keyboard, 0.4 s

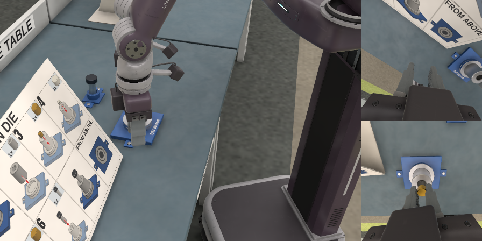R -93 663 910, 0 100 0, 6 0 100, 19. L -77 629 714, -1 100 0, -25 0 97, 32. Base. Camera 781, 2 64 77, 100 -3 0

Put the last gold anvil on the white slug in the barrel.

R> f7 x8
